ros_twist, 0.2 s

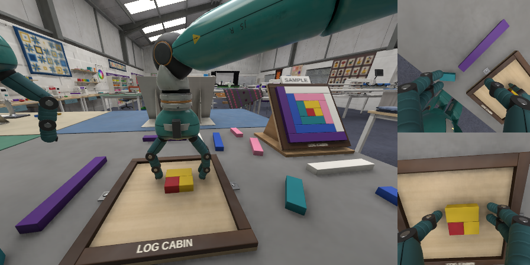R 456 84 29, 0 0 -100, 22 -98 0, 82, tips 0 -49 145, 12 50 147, -12 50 146. L 332 299 146, 1 1 -100, 82 -57 0, 75, tips 0 47 145, 12 -45 146, -12 -45 146. Base. Camera 201 11 217, 94 11 -33, 11 -99 0

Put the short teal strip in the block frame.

right_twist: {linear: {x: 0.000, y: 0.000, z: 0.057}, angular: {x: 0.00, y: 0.00, z: 0.00}}
right_gripper: {position: 0.080}
right_thumb: {thumb_x: 0.000, thumb_y: 0.000, thumb_z: 0.000}
right_index: {index_x: 0.000, index_y: 0.000, index_z: 0.000}
right_middle: {middle_x: 0.000, middle_y: -0.005, middle_z: 0.001}
left_twist: {linear: {x: 0.000, y: 0.000, z: 0.000}, angular: {x: 0.00, y: 0.00, z: 0.00}}
left_gripper: {position: 0.076}
left_thumb: {thumb_x: 0.000, thumb_y: 0.000, thumb_z: 0.000}
left_index: {index_x: 0.000, index_y: 0.000, index_z: 0.000}
left_middle: {middle_x: 0.000, middle_y: 0.000, middle_z: 0.000}
cmd_vel: {linear: {x: 0.000, y: 0.000}, angular: {z: 0.00}}
